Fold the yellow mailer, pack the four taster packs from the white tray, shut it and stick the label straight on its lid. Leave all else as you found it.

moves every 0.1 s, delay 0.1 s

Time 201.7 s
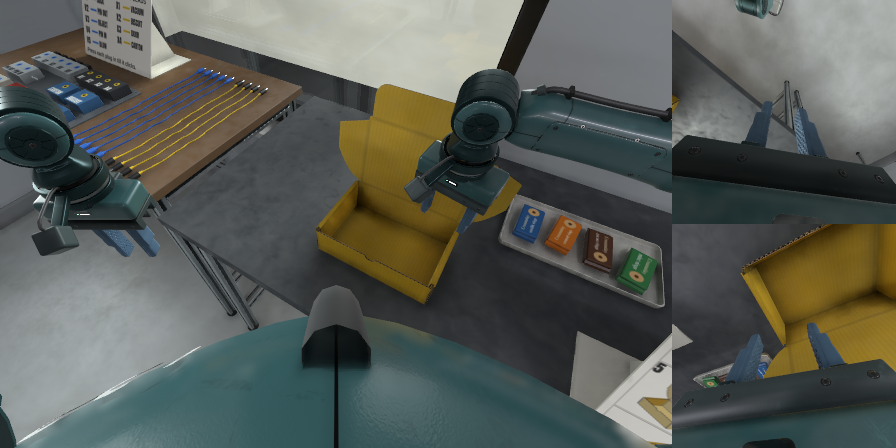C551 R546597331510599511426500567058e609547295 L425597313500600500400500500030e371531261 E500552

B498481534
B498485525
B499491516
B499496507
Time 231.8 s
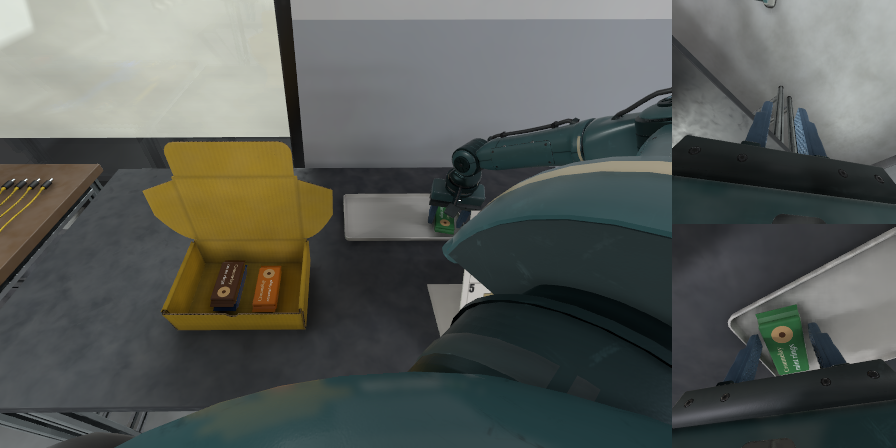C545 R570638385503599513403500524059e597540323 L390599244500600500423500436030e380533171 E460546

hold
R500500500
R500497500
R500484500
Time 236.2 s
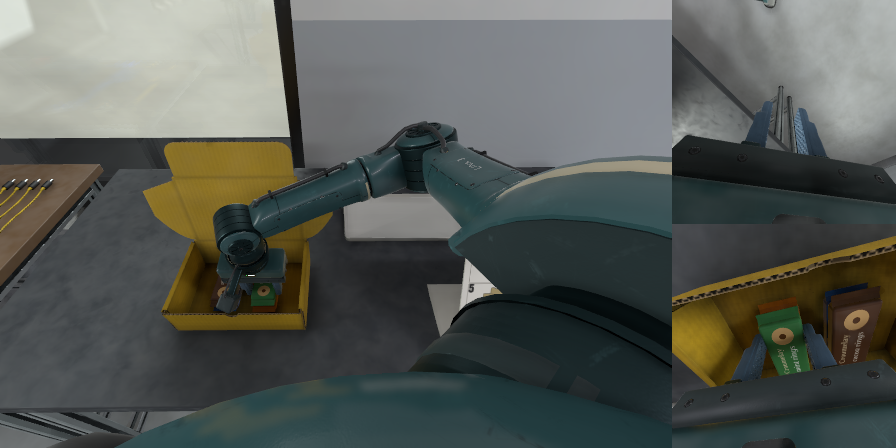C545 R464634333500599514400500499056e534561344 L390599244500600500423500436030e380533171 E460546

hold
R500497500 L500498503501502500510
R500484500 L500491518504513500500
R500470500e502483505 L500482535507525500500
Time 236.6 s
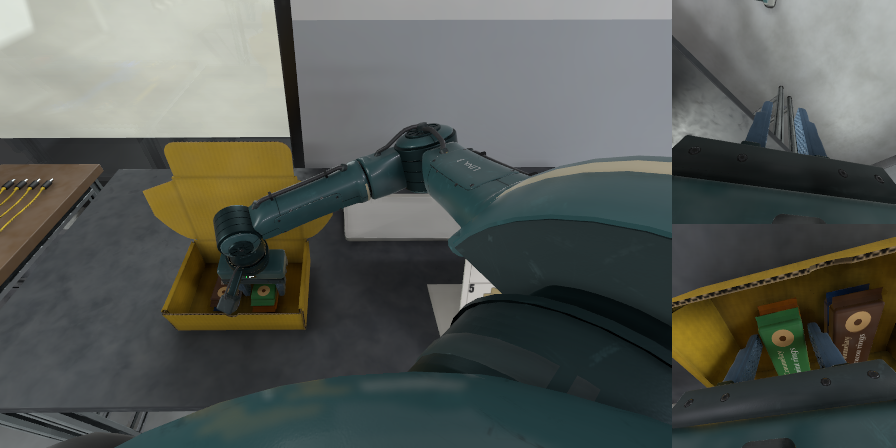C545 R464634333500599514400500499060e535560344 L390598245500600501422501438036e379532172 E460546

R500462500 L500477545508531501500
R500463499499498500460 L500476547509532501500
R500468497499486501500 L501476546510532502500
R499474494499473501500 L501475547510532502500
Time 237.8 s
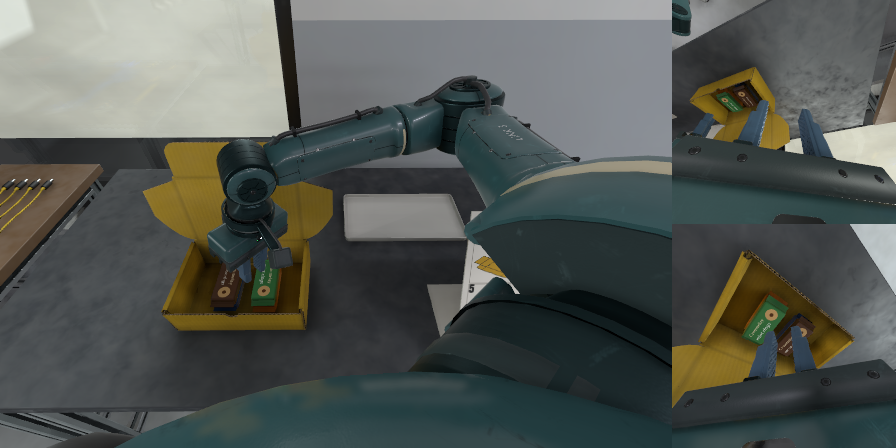C545 R464606324481598500448490415020e547546347 L391568303514591538423485562040e377524210 E460546

R502493486500465506500 L502484528510517505500
R502493487501465507500 L500494511
R502493486501466508500 L500499501501501500500
R502493486501466509500
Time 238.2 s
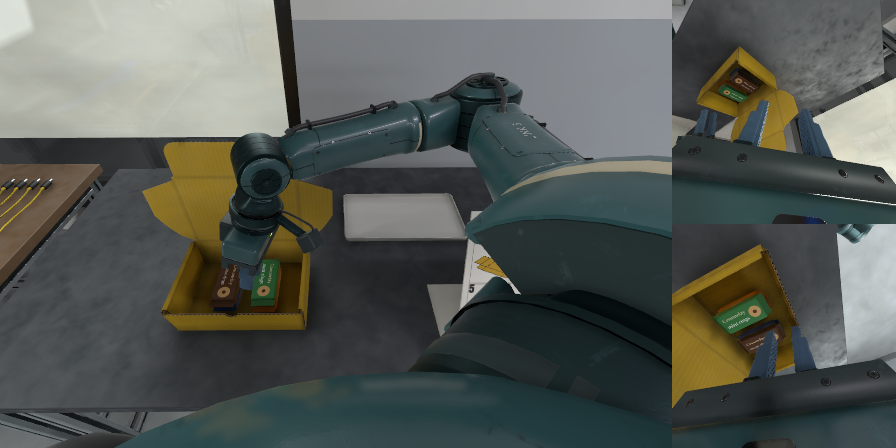C545 R465603318475596490496488401020e552546347 L392562313517588545438474574040e378525214 E460546

R502494486502467509500
R503494486502467510500
R503493485503467511500
R503494487503469510500e508498499
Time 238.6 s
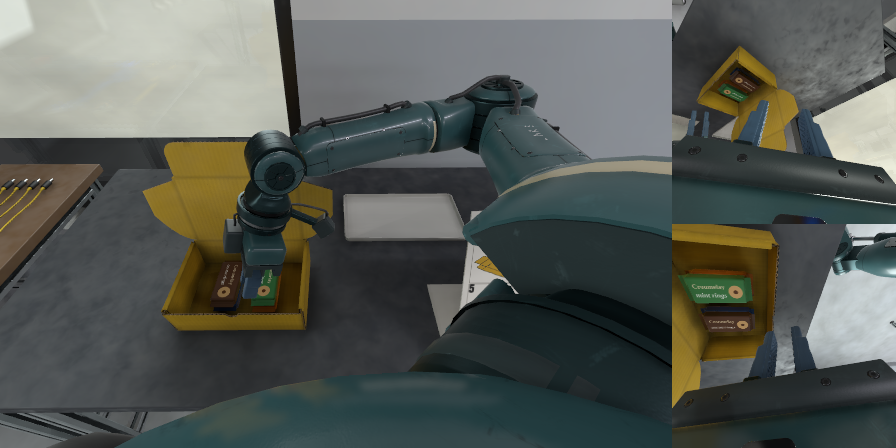C545 R466600313469593478544494410020e556547346 L392562313518587545438474574040e378525214 E460546

R502496491502480507500
R500499497501492503500
hold
hold
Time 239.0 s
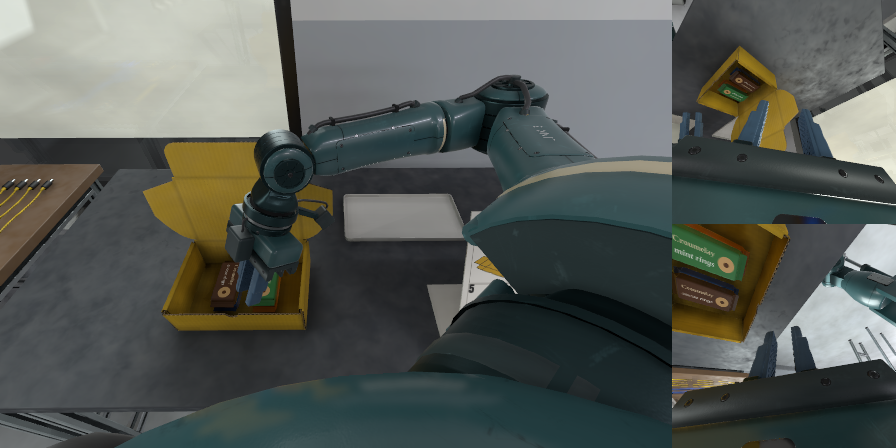C545 R467599309467591473565501424020e557547346 L392562313518587545438474574040e378525214 E460546

hold
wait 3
R501500499
hold
R500500500
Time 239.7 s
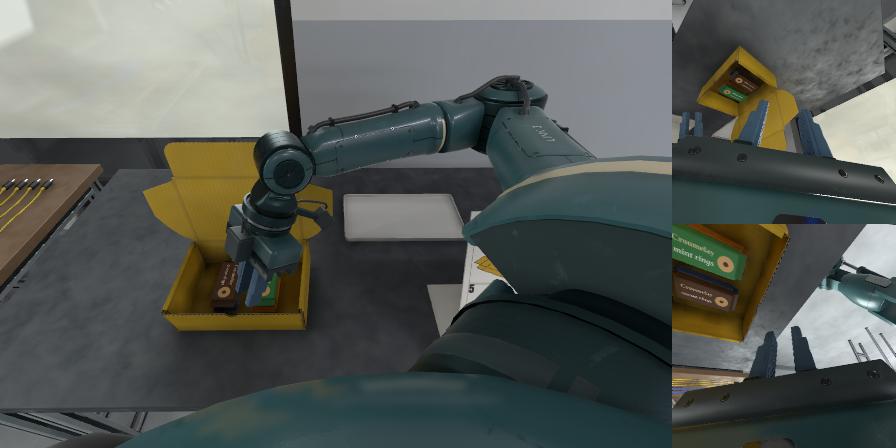C545 R467599309467591473564500423020e557547346 L392562313518587545438474574040e378525214 E460546

hold
B500501497
B499505489
B498511477
B497518464
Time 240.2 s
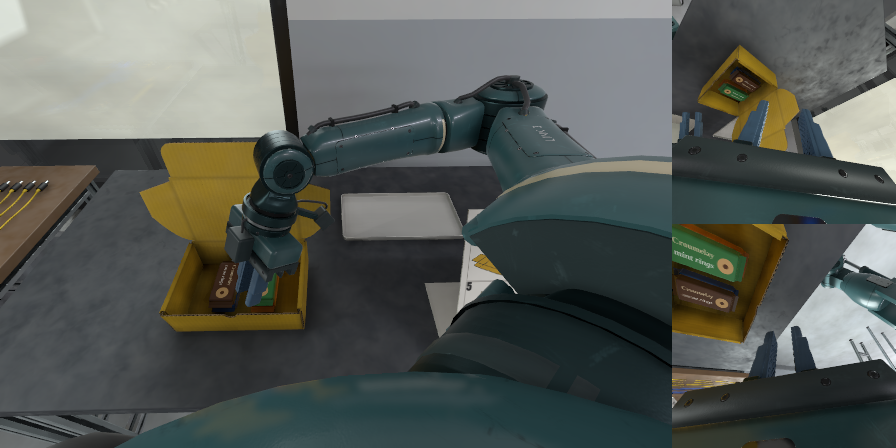C545 R467599309467591473564500423020e557547345 L392562313518588545438474574040e378525214 E460546

B496523452
B496528442
B495531435
B495534428
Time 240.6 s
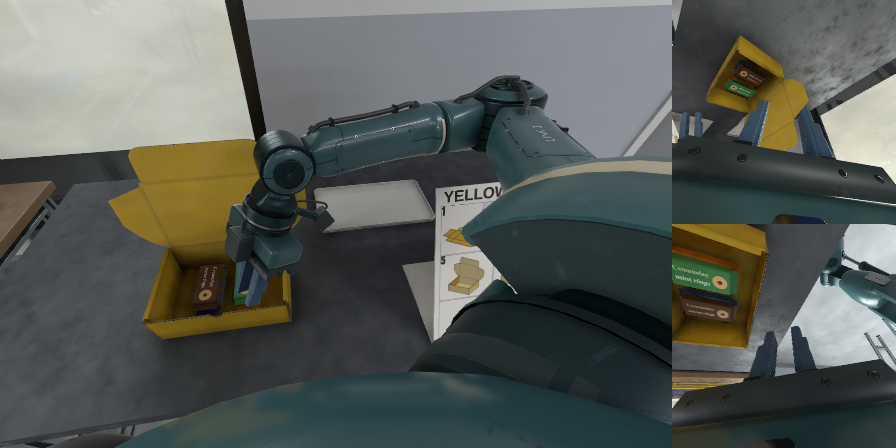C545 R467599309467591473564500423020e557547346 L392562313518588545438474574040e378525214 E460546

B495536423
B495538421
B495538420
B495537423
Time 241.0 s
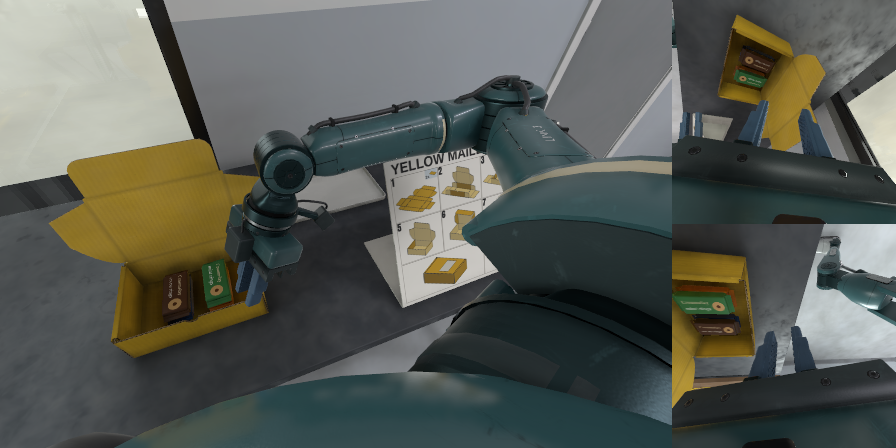C545 R467599309467591473564501423020e557547346 L392562313518588545438474574040e378525214 E460546

B496535426
B496532433
B496528439
B496524450
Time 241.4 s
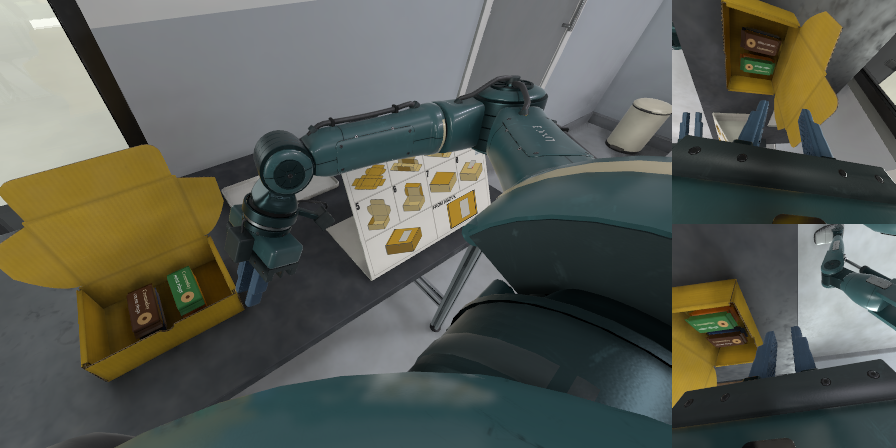C545 R467599309467591473564501423020e557547346 L392562313518588545438474574040e379525215 E460546

B497519460
B498513473
B499507484
hold
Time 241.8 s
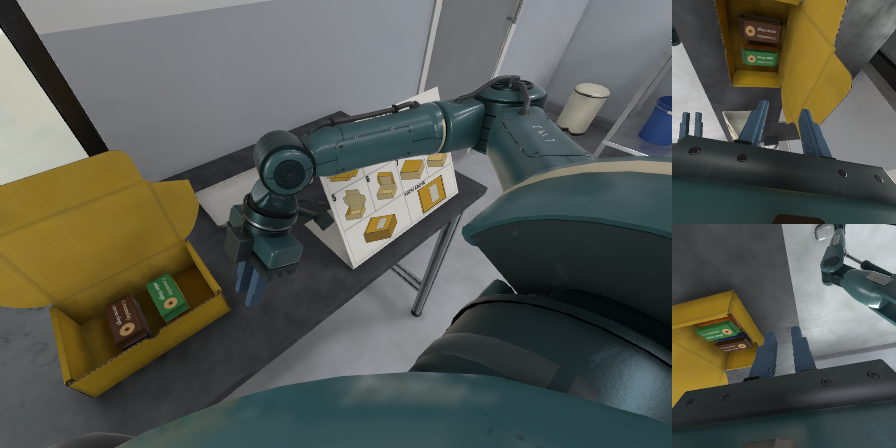C545 R467599309467591473564500423020e557547346 L392562313518588545438474574040e379525214 E460546

hold
hold
hold
E502500
E518499
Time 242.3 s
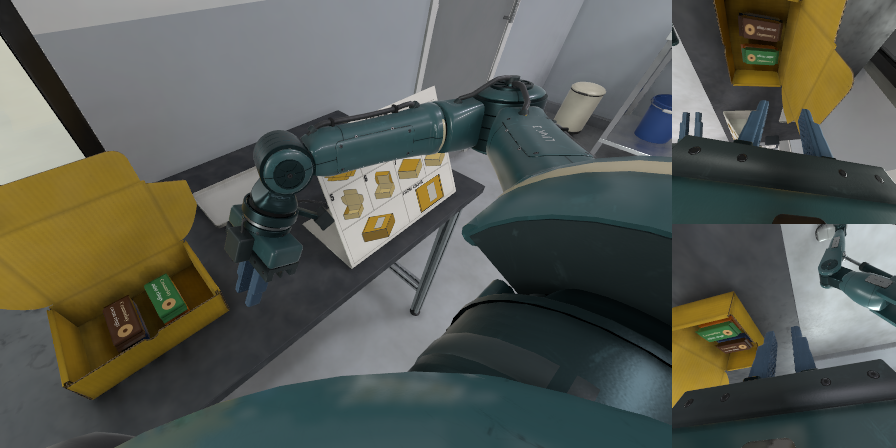C545 R467599309467591473564500423020e557547346 L392562313518587545438474574040e378525214 E460546

E548497
E583495
E612493
E627492
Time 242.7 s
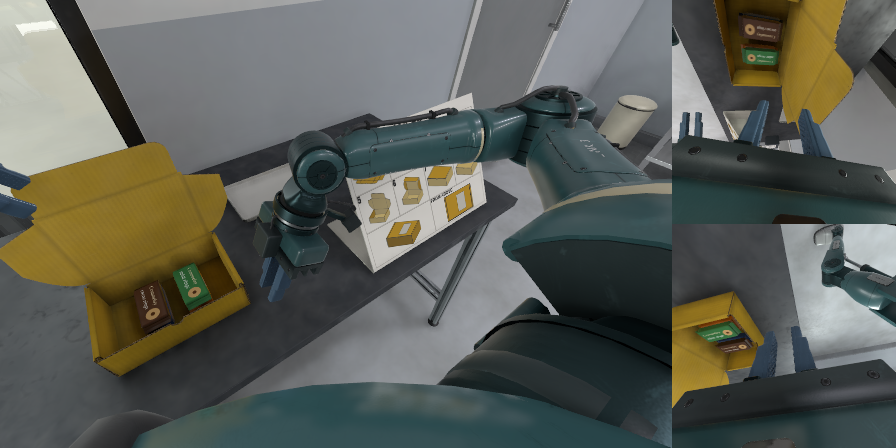C544 R484599314463591481547500412020e580547331 L412563334527587540455474585040e378525240 E472545

E625492
E606494
E572496
hold
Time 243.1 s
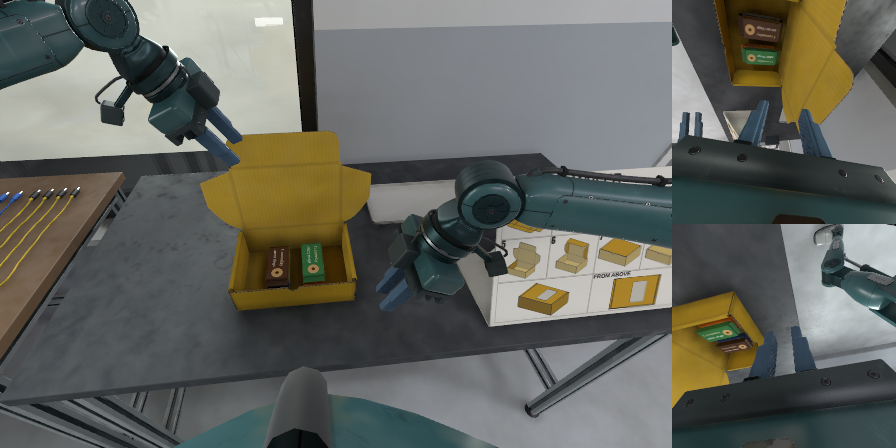C543 R527600311458591501499500400020e619547280 L473563363543587523501474597040e398526297 E501543

hold
hold
hold
hold
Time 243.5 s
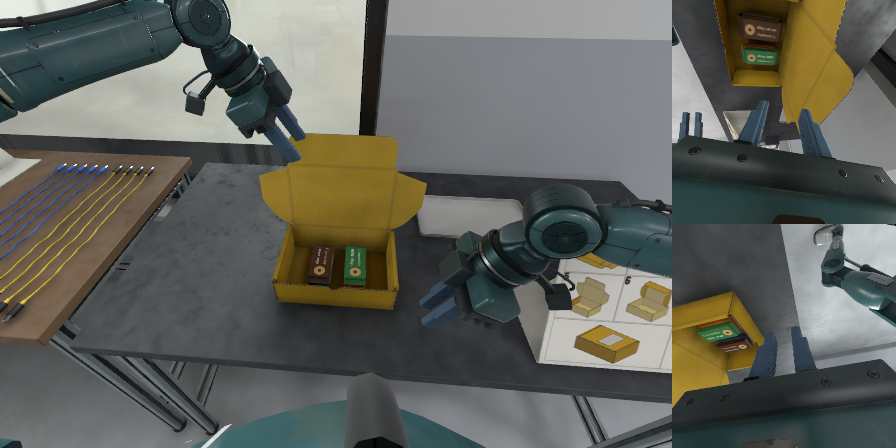C542 R534600308458591505490500401020e623548269 L485563365545587519510474596040e404526306 E506543

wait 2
Le500507501
Le502516504
Le503521505
Le503522504
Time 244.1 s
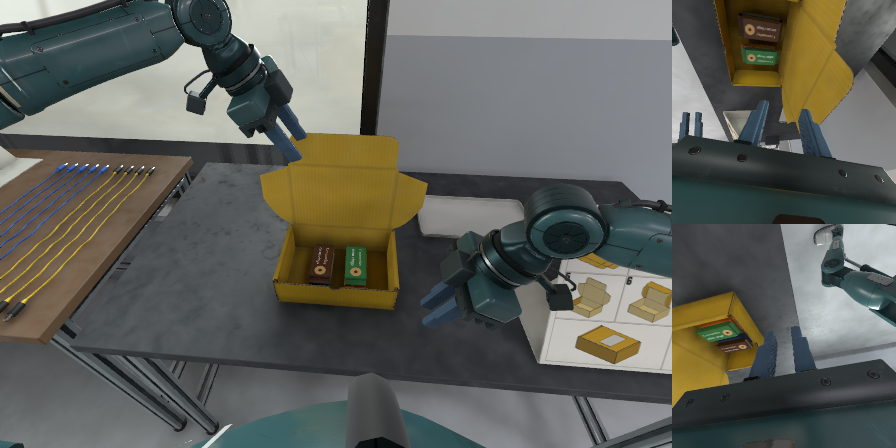C542 R534600308458591505490500401020e623547269 L485563365545587519510474596040e405531307 E506543

Le504523504
Le506523505
Re500501500 Le507523504
L501501499e509523504
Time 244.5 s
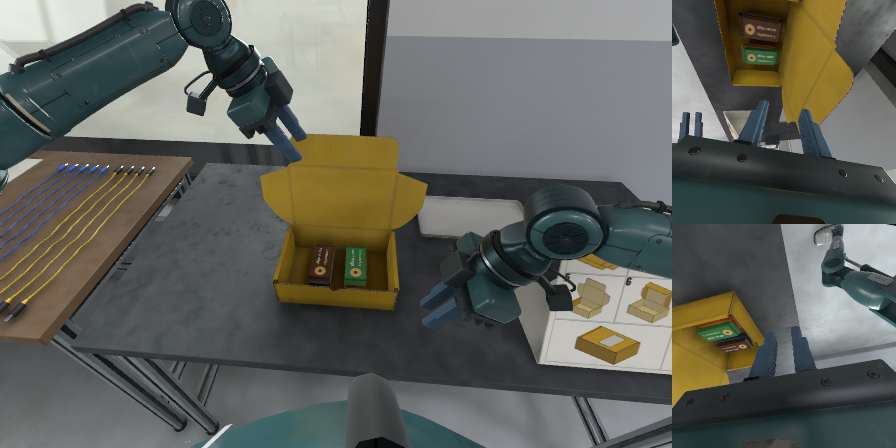C542 R534600308458591505490500401020e623548269 L485563365545587519510474596040e407540309 E506543

L501500500
L500501500
hold
hold
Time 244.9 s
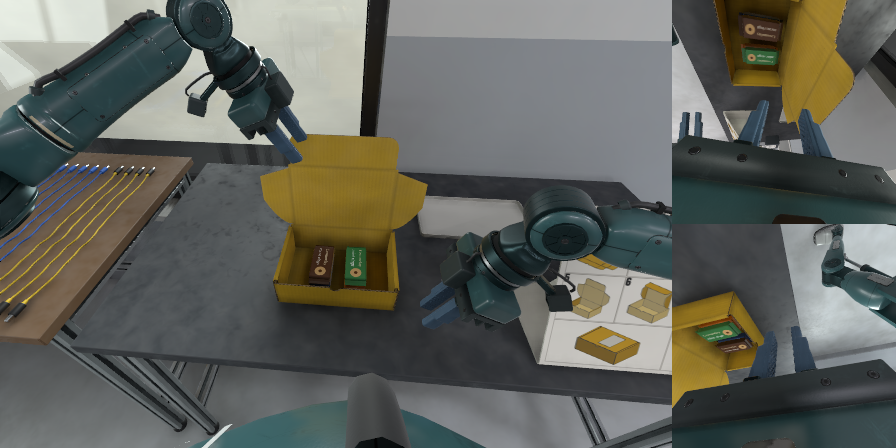C542 R534600308458591505490500401020e623548269 L485564365545587519510474596040e409544309 E506543

R500500504 L501500503
R499501523 L508500522
R498503545 L516500543500499500500
R497505555500499500500 L520500553
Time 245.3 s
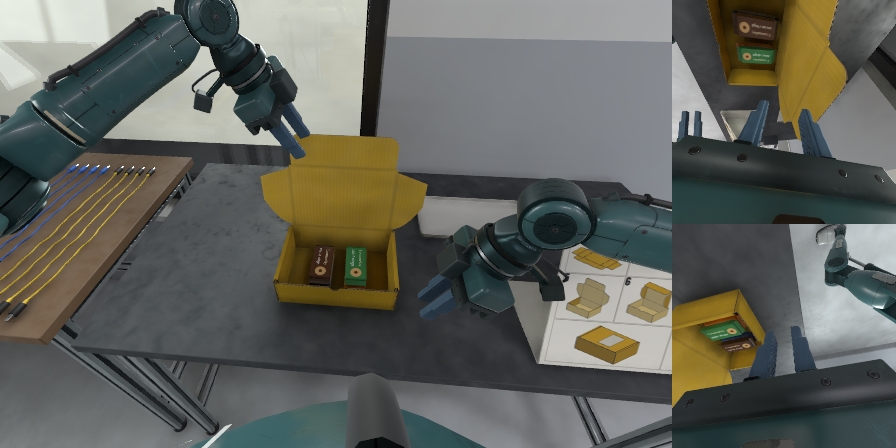C542 R534601318458591505490500401020e620549274 L488564374545587519509474596040e416543313 E506543

R497505554 L518500551
R497508552 L512499534501499500500
R497515551500499500500e473505526
R498531538
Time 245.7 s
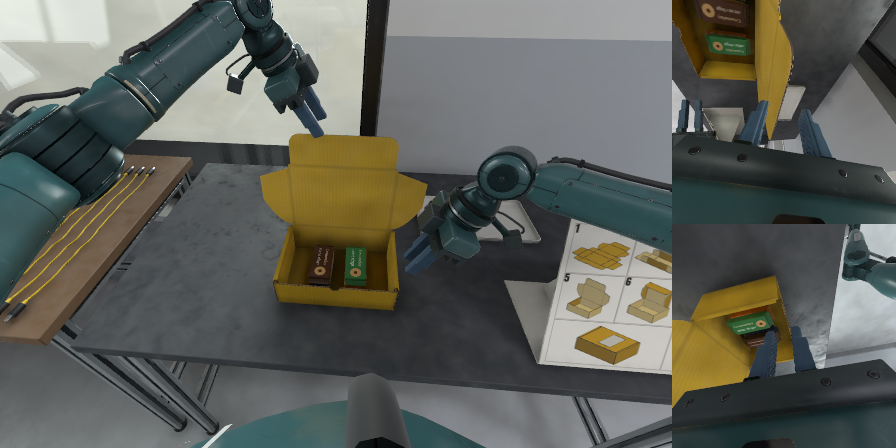C542 R532604339458591503491499400020e609551285 L493564388544588519508475596040e431538317 E506543

R499545522 L499500501
R500537507
R501518502
hold
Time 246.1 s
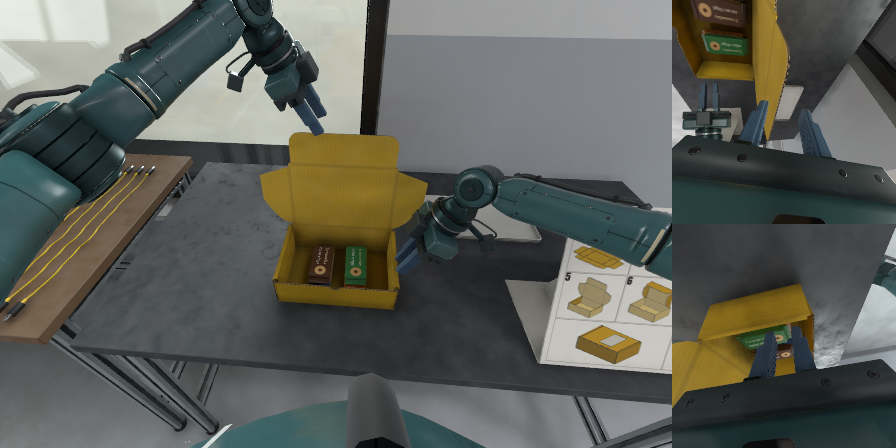C542 R532617345458591503492500400020e604556287 L493563388544588520508474596040e431538317 E506543

hold
R500508499 L505513499500500500496
R499516498 L511526498499500500500
R499520499 L514533497
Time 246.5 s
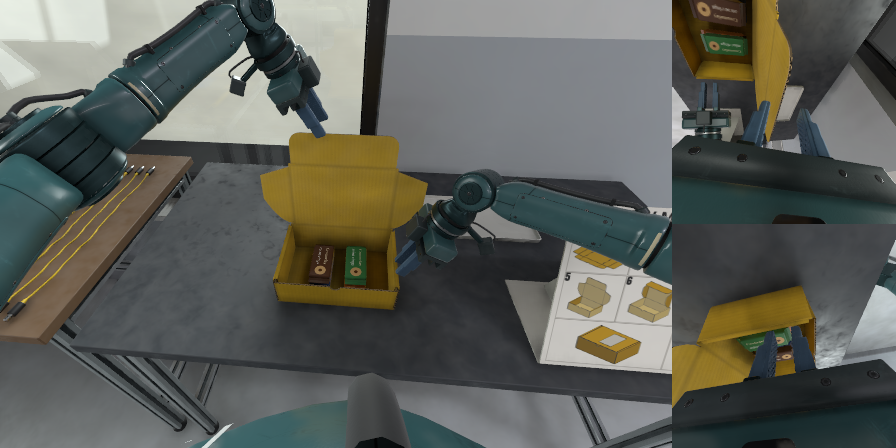C542 R532620345458591503492500400020e604558287 L495568388544588519508474596036e432541317 E506543

R500517500 L513529497499501500464e503513499
R500510500 L508518498e502505500
L503507500500500500500
hold
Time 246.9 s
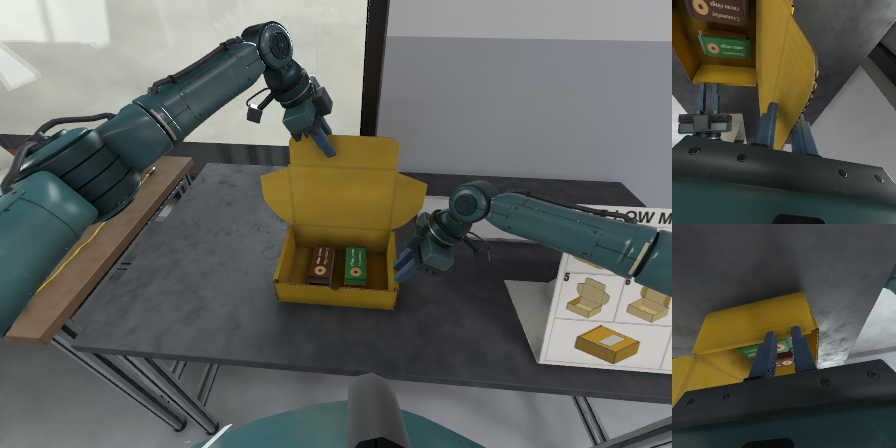C542 R532623345457590504492500400020e604560287 L499576387544588518509475596011e433544317 E506543

hold
R501509499
L500499502
L499499496
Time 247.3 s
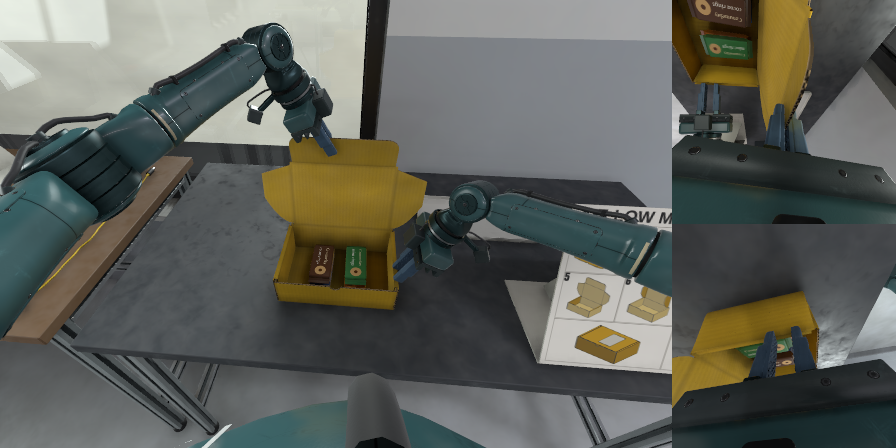C542 R532623345457590504491500400020e604560287 L499577386544588517509476597002e433544317 E506543

L498500490503500500500
L498501490509500499500
L498503494516500499500
L499504497519500499500
